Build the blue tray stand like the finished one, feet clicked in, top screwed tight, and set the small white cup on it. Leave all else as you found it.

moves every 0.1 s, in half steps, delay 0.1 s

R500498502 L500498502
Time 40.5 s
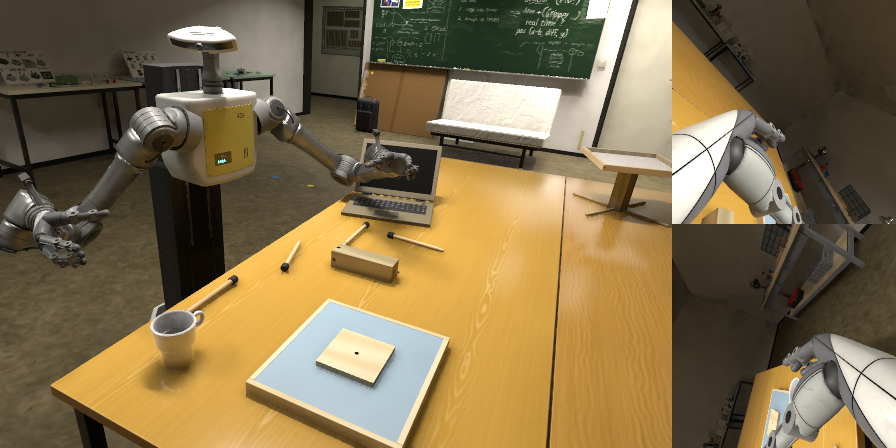C522 R378594457599486494499532405104t509490633i525612635m507613635r489613631e311638556 L542579556457493410410504542104t509510633i525388635m507387635r489387631e516622685

R500494502 L500494502
R500484502e500486500 L500484502e500486500
R498470501e502472500 L498470501e498474500
R497458503e500460500 L497458503e498462500
R499448504e497454497 L497450503e504454501
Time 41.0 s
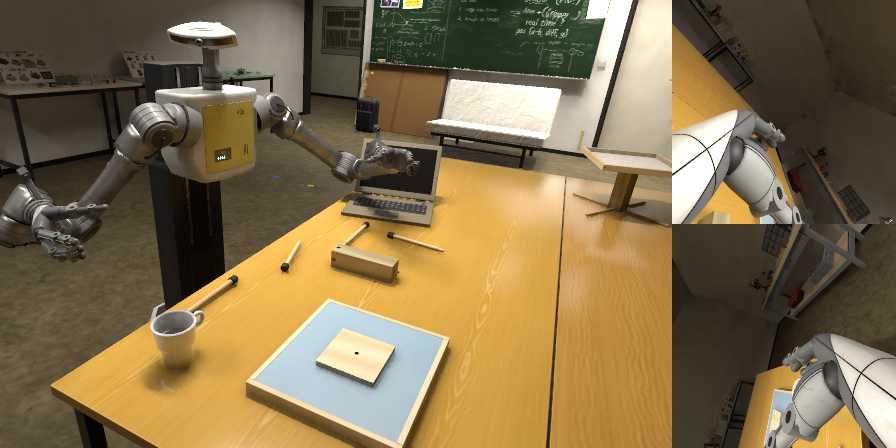C522 R378589457599486494499532405104t509490633i525612635m507613635r489613631e311635556 L542574555457493410410504542104t509510633i525388635m507387635r489387631e516618685

R500444502e495452495 L500446502e506450499
R500452502e499454498 L500450502e502454499
R500454502e500456498 L500452502e502456499
R500454502e500458498 L498454501e500456500
R500456502e500458500 L498456501e500458500
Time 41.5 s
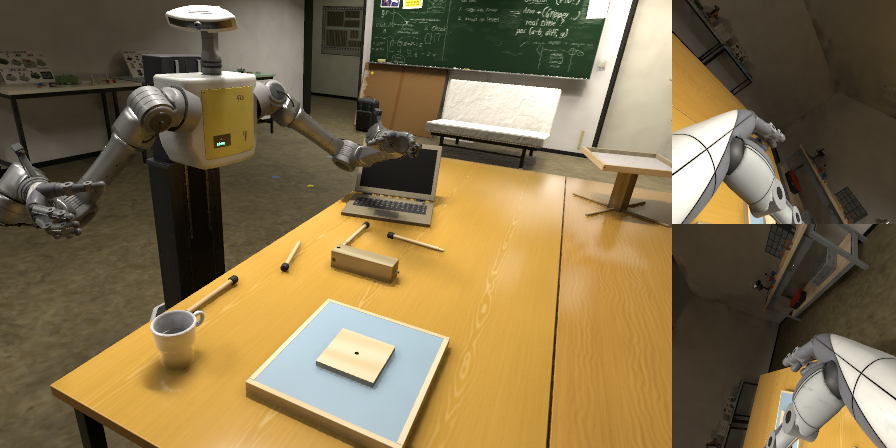C522 R378578457599486494499532405104t509490633i525612635m507613635r489613631e311623555 L542563556457494410410504542104t509510633i525388635m507387635r489387631e517606685

R498458501e500458500 L499458504e498460500
R498458501e500458500 L499458504e500460500
R500456502e500458500 L500456502e500458498
R499456504e502458500 L498456501e500458498
R499456504e502458500 L498458501e499460498
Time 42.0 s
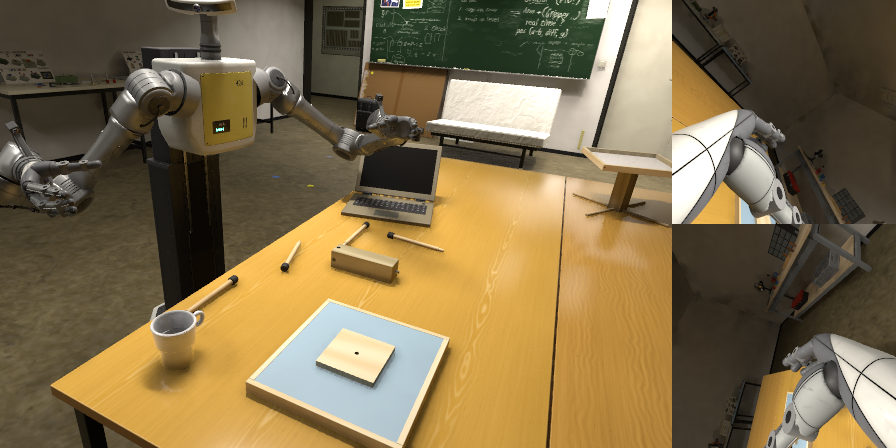C522 R378565457599486494499532405104t509490633i525612635m507613635r489613631e310612555 L542550556457494410410504542104t509510633i525388635m507387635r489387631e517595685

R500462502e503462503 L499464504e496464499
R500474502e507470504 L499474504e492474498
Re505486503 L500488502e495488497
hold
hold
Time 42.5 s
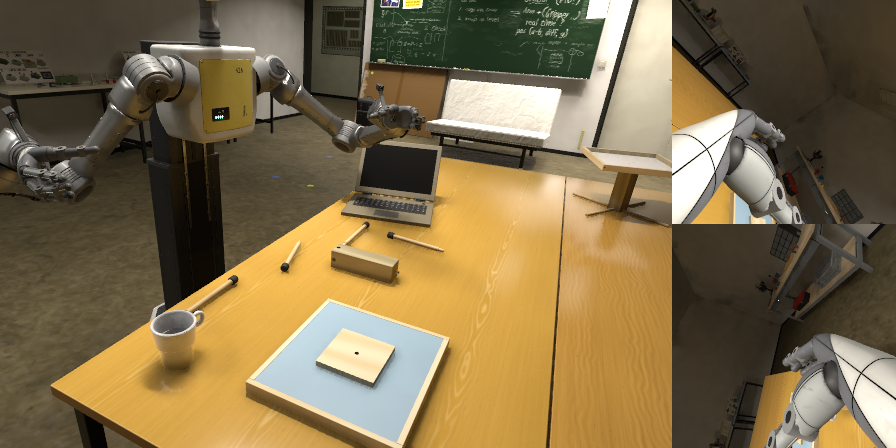C522 R378559457599486494499532405104t509490633i525612635m507613635r489613631e312603556 L542544556457494410410504542104t509510633i525388635m507387635r489387631e516587685

hold
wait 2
Ri499500500m500493500r500499500
Ri496500500m499472494r499479500
Ri493500500m499446474r499445485
Ri493500499m500446451r500438458
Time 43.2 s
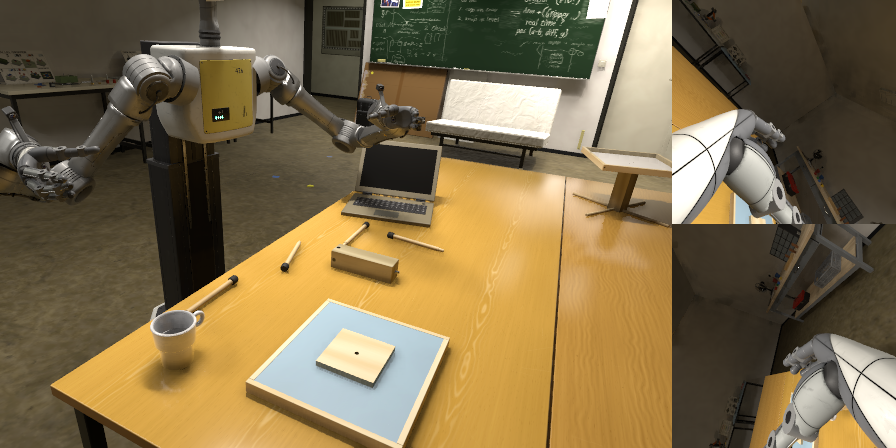C522 R378559457599486494499532405104t509490633i524612635m506607635r489611631e311603556 L542544556457493410410504542104t509510633i525388635m507387635r489387631e516587685

Rm501469458r501459444
Ri498502499m501491478r502486459
Rm501498492
Rm500499495r501500495
R500498502499502498500t501504501i499500500 L500496502498500501500t500498501i500502501m500502500r500502500
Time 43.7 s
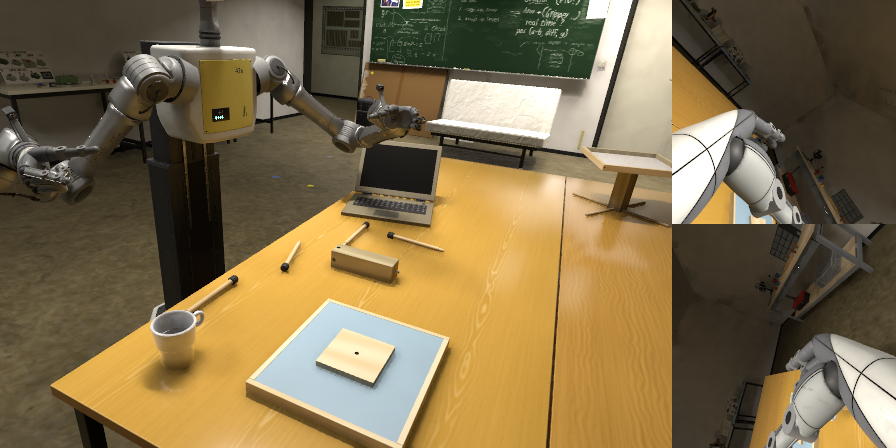C522 R378559457599486494499532405072t509490633i516608635m506548585r489543574e311603556 L542544556457493410410504542104t509510633i525388635m507387635r489387631e516587685

R500502502494506490500t501507501i500496500m500500498 L502494500493502504500t501495501i500505501m500505500r500505500
R500512502491512477500t501509500i500493500 L506498499484506515500t501492500i500508500m500508500r500508500
R509536504498518448500t501510500i500491500 L508514494467508542500t501491500i500508499m500510500r500510500
R523560508508518422500t502510500i500491500 L505532487452506571500t501497500m500505500r500505500
R538574513525506411500t502510497i500490497 L498550481452504589500t501496500i500501499m500505500r500505500
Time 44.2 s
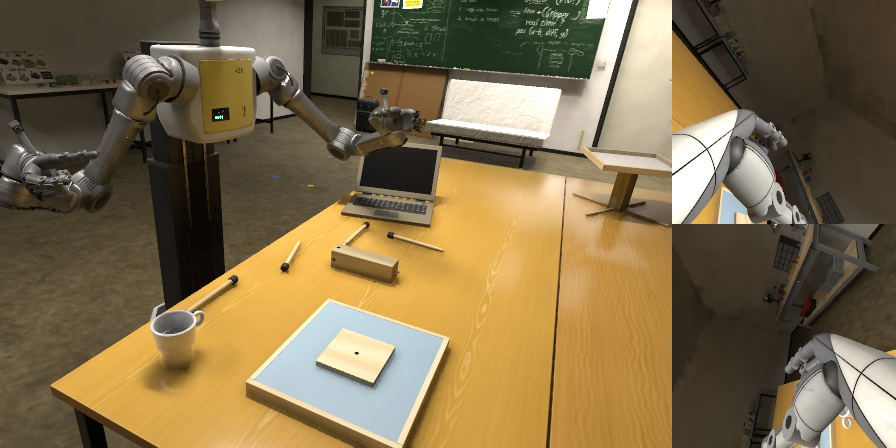C522 R378561456593467487497529404057t510500634i516601636m507547580r490543572e326614563 L543544555456476413411497546088t510501634i525398636m507396635r489396631e509596678

R545572517537490412500t502510493i500490493e632536568 L486556480461504596500t500499500i500501500m500501500
R544566521547478417500t503510490i500490490e544506564 L476556482469504597500t500493501i500504501m500502500
R543562525554472420500t502510491i500491491e486490560 L467552482473504596500t500499500i500502500
R545560527561468424500t502510495i501491495e451480552 L467552484479504596500t500497500i500502500e551462545
R547556528566466429500t501508498i501491498e437476540 L469556482486504595500t500491500i500505500m500503500e549462528
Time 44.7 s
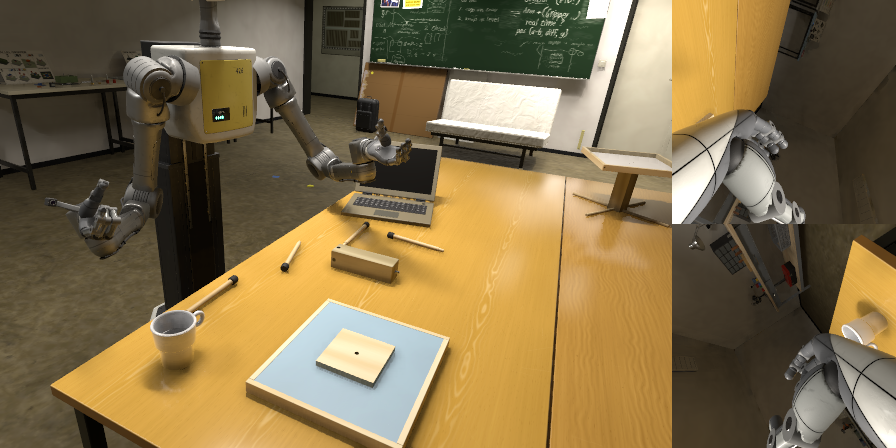C522 R387578460548418469536551422031t514518624i516583625m507547580r490543572e352623581 L541556550499427431439446558078t511496634i525402636m506400635r489400631e493610671

R547554528571466435500i501495500e445476534 L469562482490502594500t500501500i500499500m500501500e532476505
R546550530575468438500t501503500i501495500e456480529 L467556482492502593500e517490490
R544544529576472438500t500503500i500497500e460480523 L465552481493502589500e507496481
R543540529578474440500t499494501i500499500e458480513 L465550481496502587500e502500474
R543538529581478443500t500502499i501493498m500500499r500500498 L467548482498500586500e499504469
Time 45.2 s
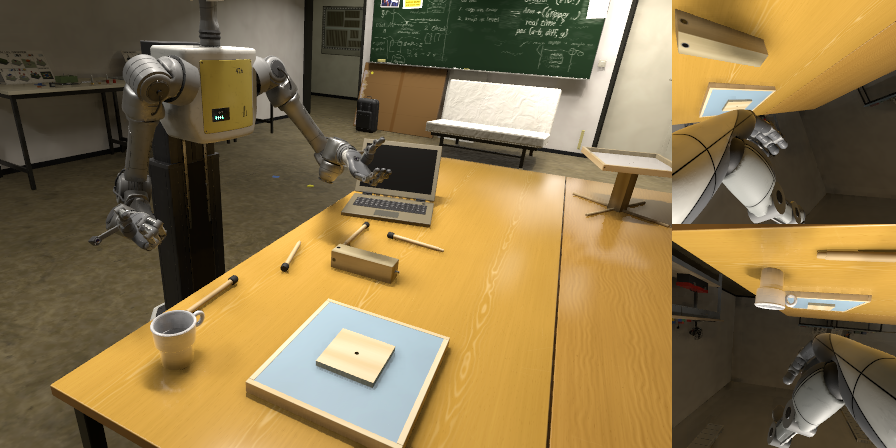C522 R399593465513434426585546474018t516526622i518573623m507547580r490543572e340618591 L535572546556445438499425566078t511496634i525402635m506402635r489401631e499606673

R541536528583482444500t500502500i500499500m500501500r499500500 L469548482498498584500
R539534526585488446500t500504499i500499500m500501500 L469546482499496582500
R540532524588492449500t501508498i501495498m500500498r500500498 L471546483499496582500
R542532522590498451500t500502500i499502500m500499500r501500500e499506469 L471548483501494581500
R542534522591502454500i499503501r500500501e490506446 L471550483502490579500
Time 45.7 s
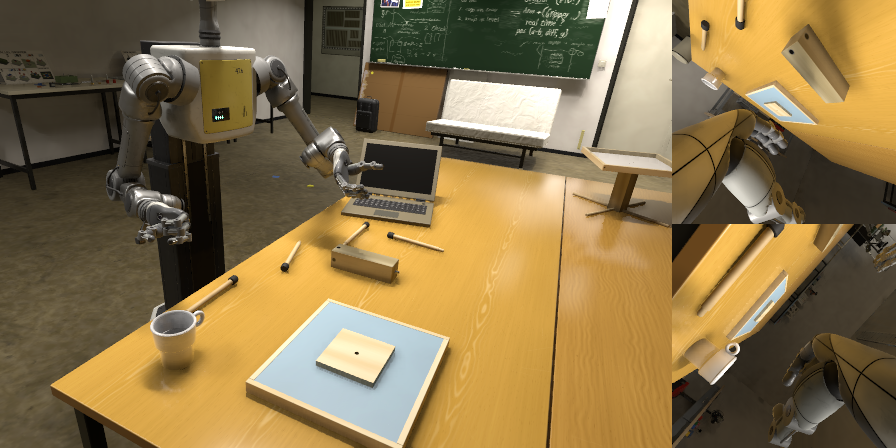C522 R410606471506501400600500506014t516529621i518570623m507547579r489543571e335615591 L528588541580498440550446568079t511497634i525401635m506402635r489401631e497608664

R540536520594508459500m500500502e481506417 L472554481502486577500
R539536516597514464500e475502391 L472556481503484575500
R540540514598520470500e501508385 L472558479505480573500
R540544514599524480500e537518396 L475562477506476569500e473510457
R544552515600522495500 L477570476510472562500e498496467
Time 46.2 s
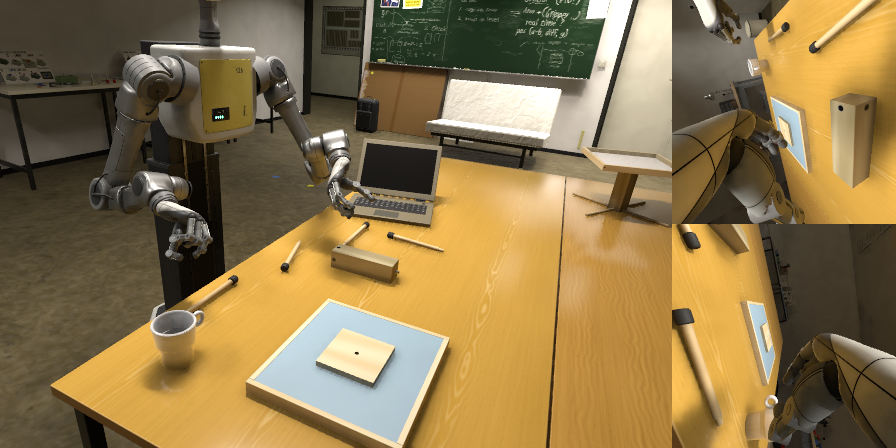C522 R421619477511574433592467480015t516529622i517573624m507547580r489543572e332617570 L520605536569554451564487576079t511497634i525401635m506402635r489401631e489612653

R544556515595516508500 L481574477512468552500e516486475
R533556510572508515500 L491566479512474534500e520484478
R519546507546498515500 L502552484511482515500e509490480
R507526506522496509500 L503526495507492506500e499496485
L500506502e499500494
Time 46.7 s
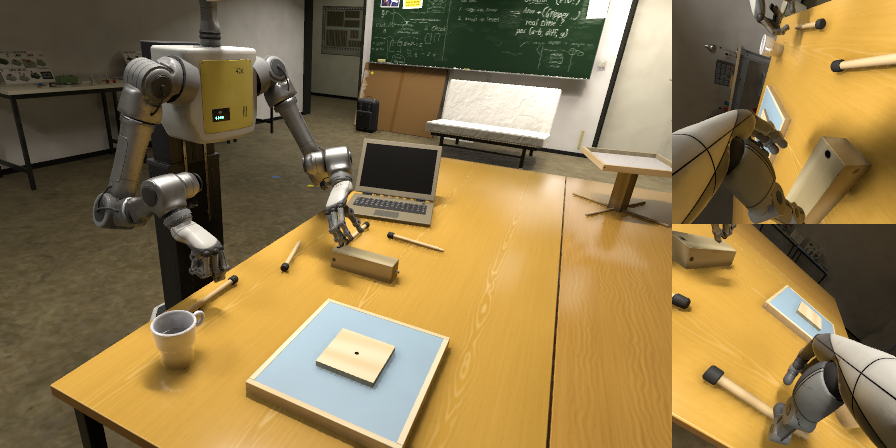C522 R430634482503600494589495454015t516529622i517573624m507547580r489543572e347620546 L516623531551581471547501588079t511497634i525401635m506402635r489401631e490610646

Le502498500
hold
R500500500 L504500501
R498512501 L513516499
R496524501 L522532495
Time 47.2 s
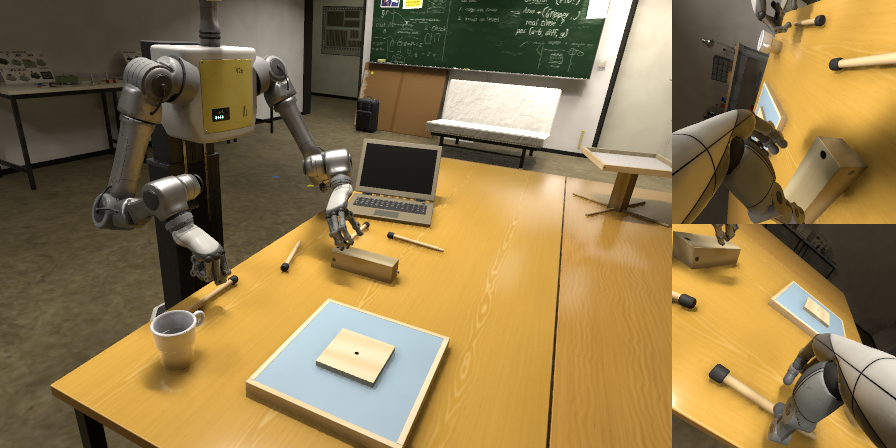C522 R430637482500600501589500455015t516529622i517573624m507547580r489543572e348620545 L517626530551582474545500589079t511497634i525401635m506402635r489401631e490609645

R497532503 L529544492
R500536502t500502500i500498500 L531548489i500502500m500502500r500502500e511492496
R500534502 L528546488t500497500i500505500m500505500r500505500e514490495
R500528502t500505499i501495498m500500498r500500498 L523538489
R500518502t500501500i500499500m500500499r500500499 L516526494
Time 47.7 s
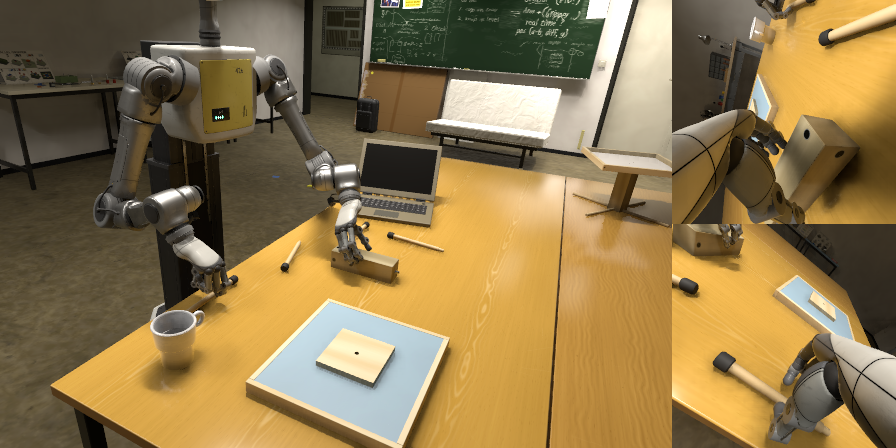C522 R430645482500600501589500455013t516530622i518572624m507547580r489543572e347620548 L524637527551582475545500589076t511496634i525404635m506404635r489403631e492608644

R498510501m500500501 L511516496t500497500
R497504503m500500501r500500501 Lt500498500i500502500m500501500
Lt500501500i500501500m501500500
L500498502t500501500m501500500
Rt500501500i500498500 Lt500495500i500503500m500502500r500504500
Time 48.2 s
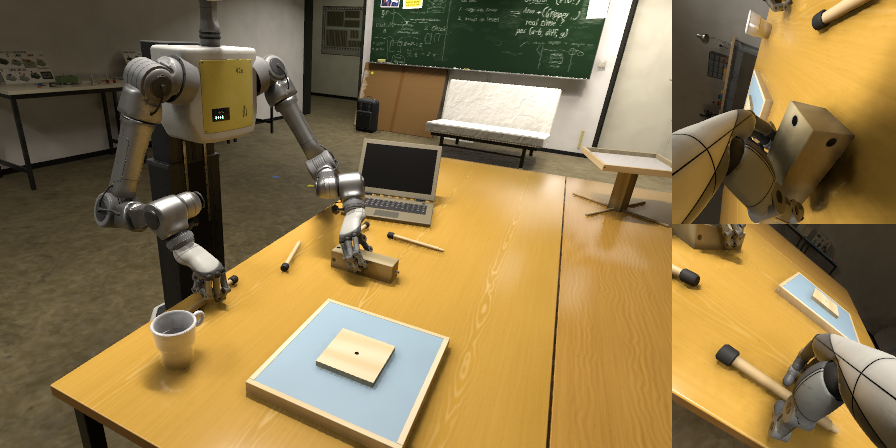C522 R430648482500600500589500455011t517531622i518571624m507547580r489543571e346621550 L527642526551582474546500589070t511493634i525407635m507407635r489405631e493607643

Rt501505500i501495500 Lt500501500i500501500m499501500r500501500
Lt500498500i500504500m499505500r500504500
Rt501505500i501495500 Lt500497500i500505500m500505500r500505500
Rt501504500i500495500 Lt501497500m500505500
Rt501504500i500495500 Lt501497500i500505500m500505500r500505500
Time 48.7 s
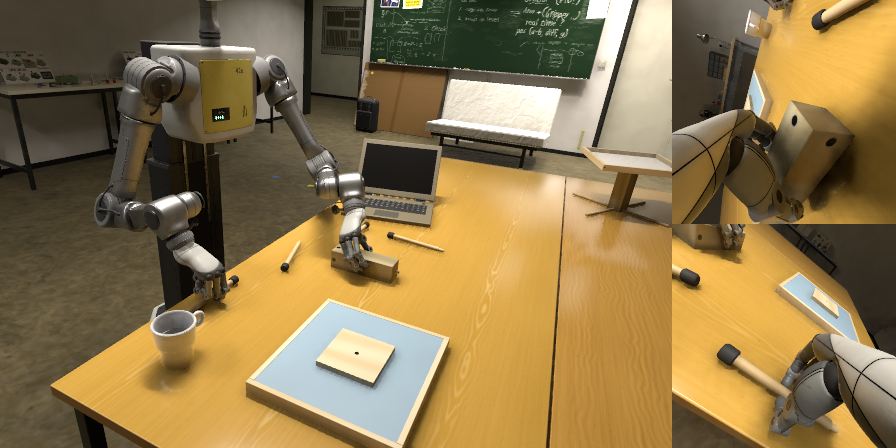C522 R430648482500600500589500455003t517537622i519565624m507547580r489543571e346621550 L527642526551582474546500589062t512490634i525413635m506412635r489411631e493607643

Rt500501499i500499499 Lt501497500i500505500m500505500r500505500
R500500502t500505498i501495497m500500498r500500498 Lt501496500i500505500m500505500r500505500
Rt501509496i502491495m500500496r500500497 Lt501496500i500505500m500505500r500505500
Rt501510497i502490496r500500497 Lt501496500i500499500m500501500r500505500
Rt500510497m500500497r500500497 Li500501500m500501500r500506500
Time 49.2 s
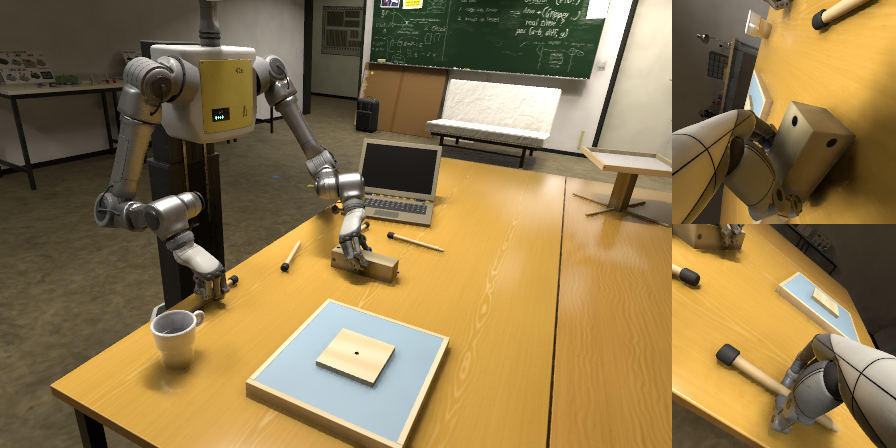C522 R430649482500600501589500455001t518538621i519563623m507547577r489544569e346621550 L527642526551582474546500589052t513486634i525418636m506418636r489418631e493607643

Rt500509497m500500497r500500497 Lt501491499i500505499m500502499r500501500
Rt500509497m500500497r500500497 Lt501485498i500509499m500505499r500502499
Rt500509497m500500497r500501497 Lt501483498r500503499
Rt500509497m500500497r500501497 Lt501482498i499510499m500506499
Rt500509497m500500497r500501497 Lt501483497r500503500
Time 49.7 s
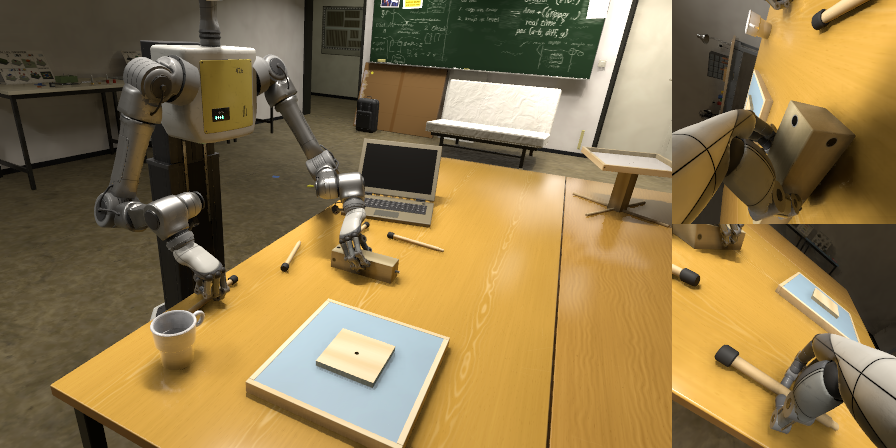C522 R430649482500600500589500455000t518539622i519563623m507547572r489544564e346621550 L527642526551582474546500589050t513484634i525419636m506419635r489419631e493607643

Rt500509497m500500497r500501497 Lt501483497i499510498
Rt500509497m500501498 Lt501483497
Lt501483497
Rt500509497m500501499r500501499 Lt501482498
Lt501482498
R500496502 L499496504t501482498
R499496504 Lt501482498r500503499
L499496504t501482498
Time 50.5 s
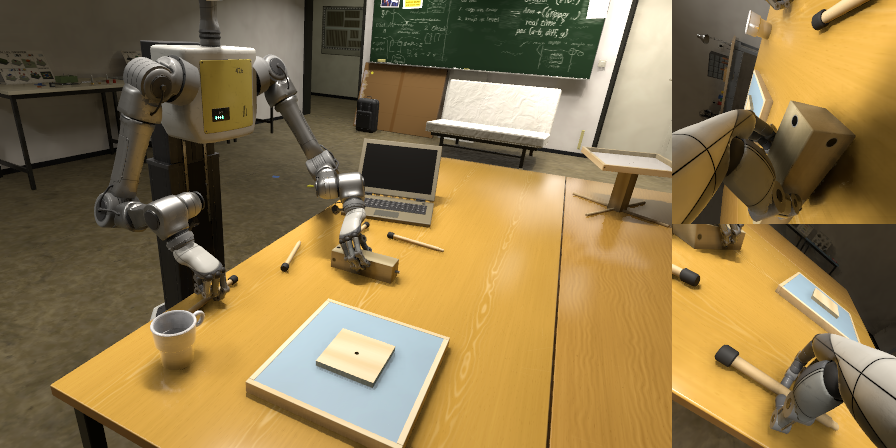C522 R430649482500600500589500455001t518539622i519563623m507548568r489546560e346621550 L527642526551582474546500589049t513485634i525419635m506419635r489419632e493607643

Lt501482498
Lt501482498
Lt501482498r500502500
R501488502499498498500 L497484503498496501500t501482497
R505470503497496495500 L492462506493492502500t501482497
R514464510494484490500 L487454513483480510500t501482497r500503499e485514519
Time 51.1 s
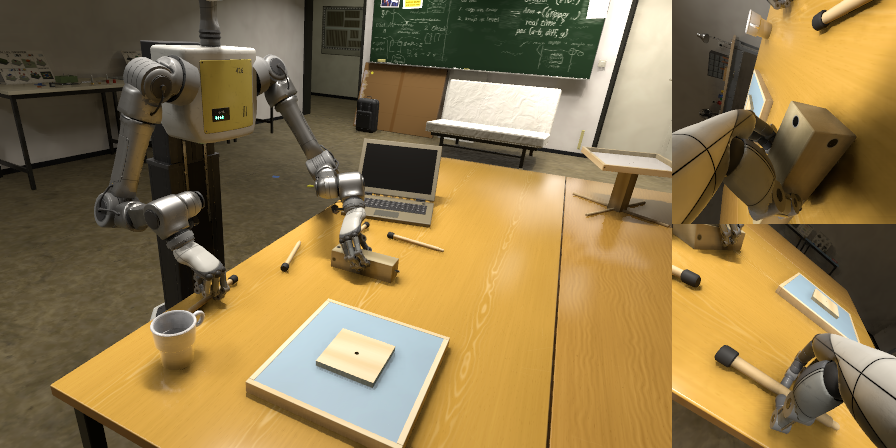C522 R430648483501600500590500455001t518539622i519563623m507548568r489546560e346621550 L527641526551582475545500590049t513485634i525419635m507419635r489419631e492608644

R528472521493468486500 L483462521470462524500t501483497e467528533
R538480532494454482500 L484472523461452536500t501483498e459534542
R544478539494446482500 L489476522457452541500t501482498r500502500e450534535
R546472542495444485500 L497478520457452543500t501482498e452528530
R547466544497442487500 L500476518459452544500t501482498i499509499e455524524
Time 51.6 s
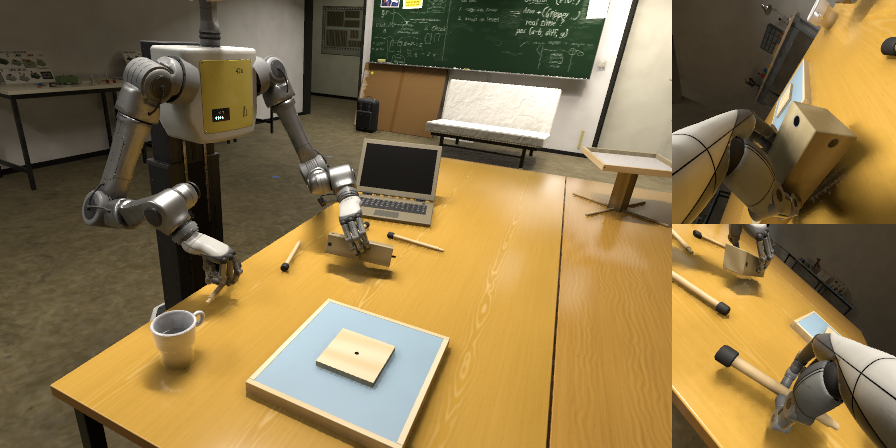C522 R437642487512599497597488480001t518539622i519563623m507548568r489546560e341617543 L523633530542585468515528595049t513485634i525420635m507419635r489419631e484615652

R549460547499440487500e510474422 L502474519460454546500t501482498e458520519
R550454547501438488500e526474416 L504470517458456548500t501482498e458518513
R552448549500436490500e541470413 L506466516458456548500t501482497e460516505
R554446550500434492500e556470413 L509466514460458548500t501482497e463512499
R553440552502434492500 L509464513461458550500t501482497e469510493
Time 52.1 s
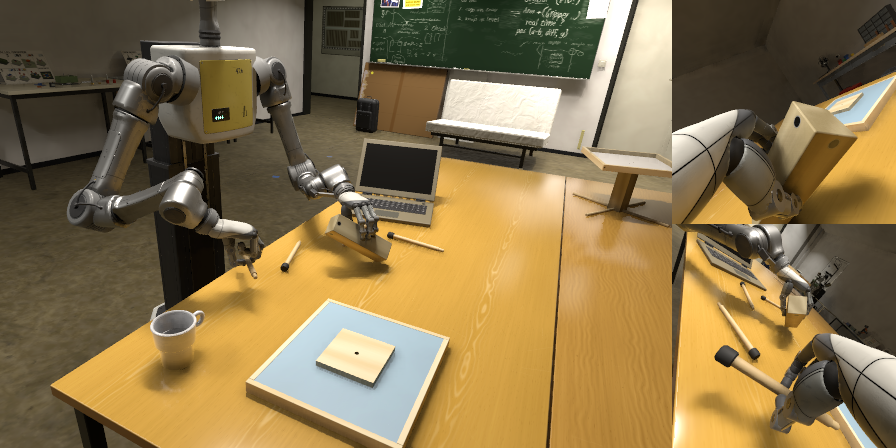C522 R452631500523597504589477539001t518539622i519563623m507548568r489546560e344611523 L523625534520582447453555569049t513485634i525420636m507419635r489419631e473620657

R555436554504434493500 L512458511461458552500t501482497e478506489
R559432555506432493500 L514454510463458553500t501482497e491500486
R560426558507430496500 L519450507465458553500t501482497e508494483
R564420560509428496500 L522442503466460556500t501482498e530488476
R569416564513426497500 L527434498470460559500t501482498e553478469
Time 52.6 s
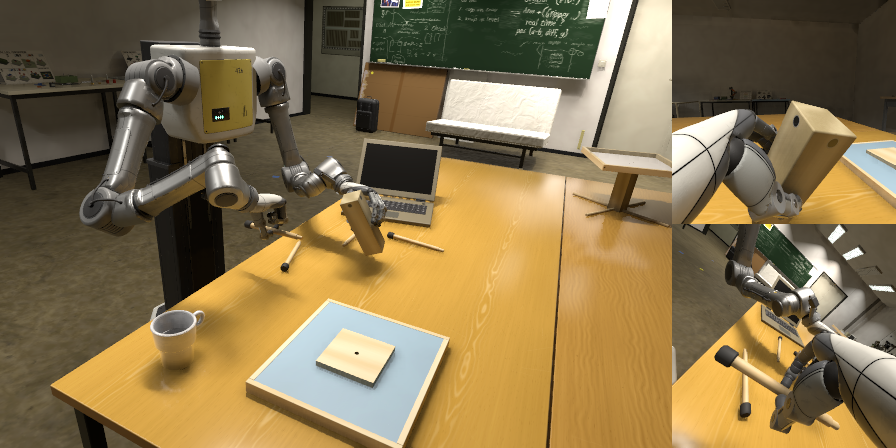C522 R467614515521596521549471582001t518539622i519563623m507548568r489546560e368602503 L526614535508567426411538525049t513485634i525420636m506419635r489419631e468621655

R566422559515434499500e649444463 L530436493478468550500t501482498e568468465
R553440546514452503500e614442470 L530450487491480537500t501482497e573462468
R532464530511472505500e572458482 L521466489499492522500t501482497e559468475
R513482515 Lt501482497e532482487
Lt500482498
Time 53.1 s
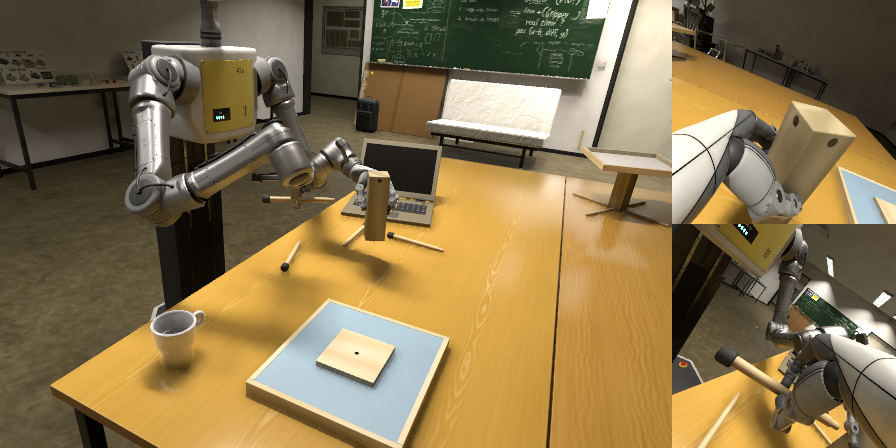C522 R481598528506592538505462592001t518539622i519563623m507548568r489546560e399589493 L534601532502556417400501498049t513485634i525420636m506419636r489419631e483614648

L497496503t500482498
R500498502 Lt500482498
Lt500482497 B501498500
Lt500482497 B503492500
Lt500482497 B506484501
